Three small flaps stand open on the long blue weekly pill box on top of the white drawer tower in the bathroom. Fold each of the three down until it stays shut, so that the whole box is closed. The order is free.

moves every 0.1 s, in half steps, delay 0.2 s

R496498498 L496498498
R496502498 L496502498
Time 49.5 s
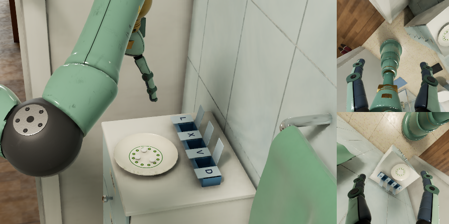C536 R489604410500600500413500550083t500451596i500549597e469588356 L421600484500600500587500450083t500550596i500451597e363581493

R496510500e501510503 L496512498e501508503
R497522501e503522504 L496524500e499520502
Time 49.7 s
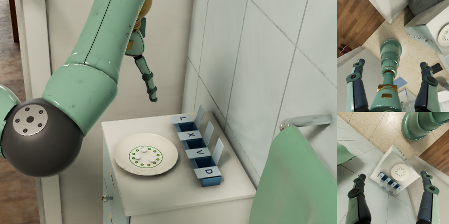C536 R489604410500600500413500550083t500451596i500549597e469588356 L421600484500600500587500450083t500550596i500451597e363581493

R498534499e502532501 L497534501e501532503
R496544498e500540500 L498544499e501538503
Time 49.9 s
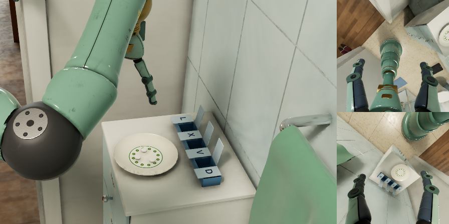C536 R489607410500600500413500550083t500450596i500549597e469589356 L421602484500600500587500450083t500550596i500451597e363582493

R496550498e500544500 L496550498e500542504
R497546501e502542501 L496548500e500542504
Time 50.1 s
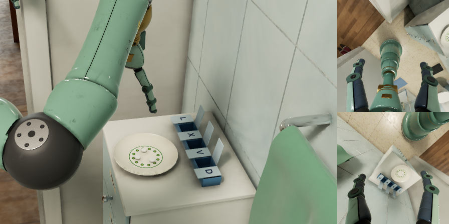C536 R489611410500600500413500550083t500450596i500549597e469593356 L421607484500600500587500450083t500550596i500451597e363585494

R496544500e501542503 L496544500e503544504
R496538498e501536503 L496538498e503540504
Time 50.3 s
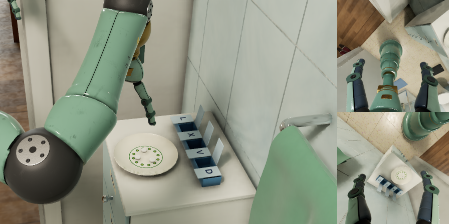C536 R489617410500600500413500550083t500450596i500549597e469598356 L421612484500600500587500451083t500550596i500451597e362590494

R496534498e502532501 L498534499e503534504
R496536498e503536504 L498536499e503536504
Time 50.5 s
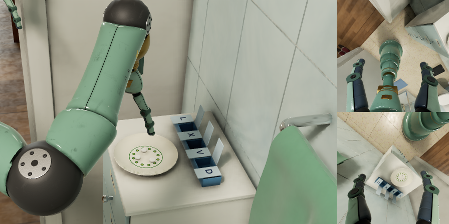C536 R489622410500600500413500550083t500450596i500549597e469603356 L421617484500600500587500450083t500550596i500451597e362595495

R498540499e503542504 L496542500e503544504
R498540499e501540503 L496542500e502544505
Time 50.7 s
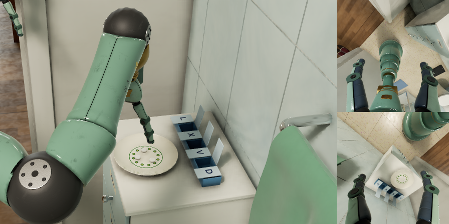C536 R489626410500600500413500550083t500450596i500549597e469607356 L421621484500600500587500451083t500550596i500451597e362598495

R496538500e501538503 L496540498e503540504
R496532500e501532503 L496532498e503532504
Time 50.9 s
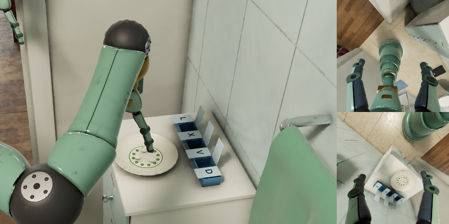C536 R490631410500600500413500550083t500450596i500549597e469612356 L421626484500600500587500451083t500550596i500451597e362603496

R496528498e501526503 L496528498e503528504
R496526498e501526503 L496526498e503530504
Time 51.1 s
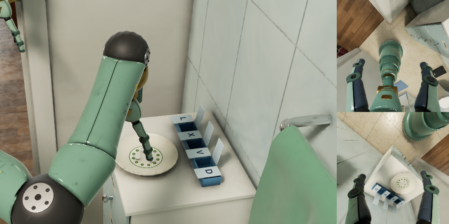C536 R489635410500600500413500550083t500450596i500549597e469616356 L421630484500600500587500451083t500550596i500451597e362607496

R496528498e503528504 L496528498e503530504
R498532499e501532503 L498534499e502534505
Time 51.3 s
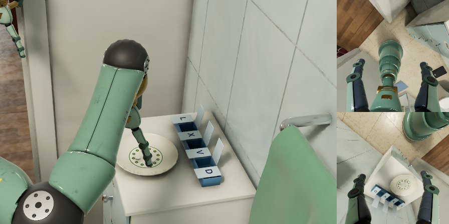C536 R489638410500600500413500550083t500450596i500549597e469620356 L421634484500600500587500451083t500550596i500451597e362611497

R498534499e503536504 L498534499e504536504
R496528498e504538506 L496528498e504534504
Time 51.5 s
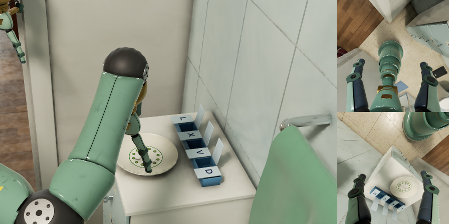C536 R489642410500600500413500550083t500450596i500549597e469623356 L421637484500600500587500450083t500550596i500451597e363614497

R496516498e504528506 L496516498e505524503
R496504498 L496504498
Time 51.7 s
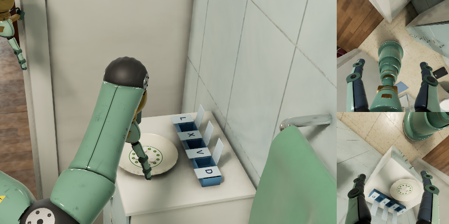C536 R489645410500600500413500550083t500450596i500549597e469627356 L421641484500600500587500451083t500550596i500451597e363618498

hold
hold
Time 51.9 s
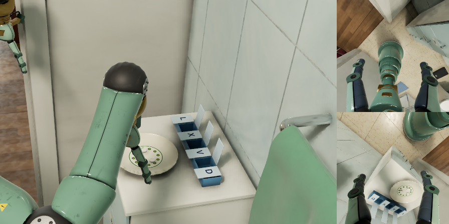C536 R489647410500600500413500550083t500450596i500549597e469631356 L421642484500600500587500451083t500550596i500451597e363621498

hold
hold
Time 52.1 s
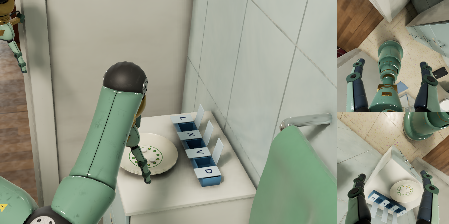C536 R489647410500600500413500550083t500450596i500549597e469631356 L421642484500600500587500450083t500550596i500451597e363621498

R499500502t500504500i500495500
R502500505501502498500t500505500
R508498511502504496500
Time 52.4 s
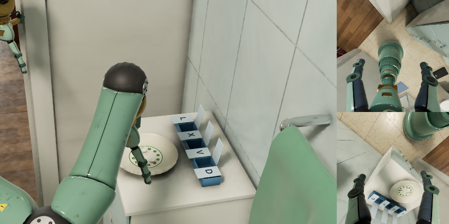C536 R489647410500600500413500550083t500451596i500549597e469631356 L421642484500600500587500451083t500550596i500451597e363621498

R516498517502506496500t500504500i500496500
R521498522502508496500t500504500i500496500
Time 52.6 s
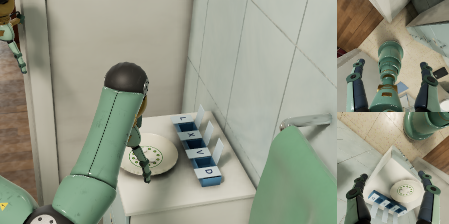C536 R490647411501600500414500551079t500455597i500544597e469631357 L421642484500600500587500451083t500550596i500451597e363621498

R523498525504508497500i500496500
R528498530504510496500t500503500i500496500
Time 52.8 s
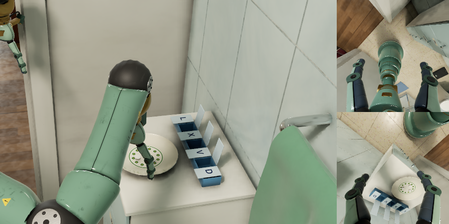C536 R492647413502600501415501553075t500457597i500543597e470630358 L421642484500600500587500451083t500550596i500451597e363621498

R531496531504510493500t500503500i500496500
R533498532504512493500i500496500
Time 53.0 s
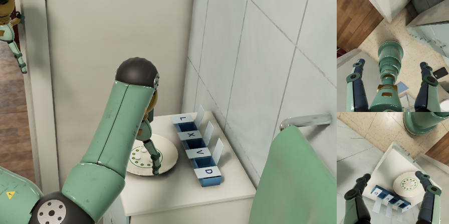C536 R495647416503600502417501555070t500459597i500540597e471628360 L421642484500600500587500450083t500550596i500451597e363621498

R535500533505514494500t500500499i500496500
R539500533505514494500t500497500i500496500
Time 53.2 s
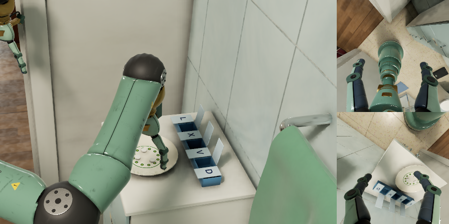C536 R499647420506600503419503559066t500461597i500538597e473626363 L421642484500600500587500450083t500550596i500451597e363621498

R543498535506514492500i500496500
R545498536506516492500i500496500
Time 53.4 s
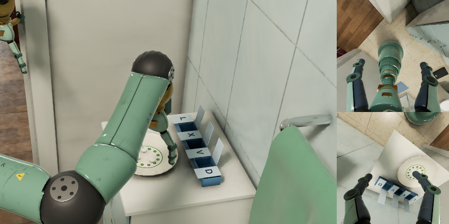C536 R504647423508600505423503563064t500461596i500536597e474624366 L421642484500600500587500450083t500550596i500451597e363621498

R546496534506518492500i500496500
R545498531506518492500i500496500
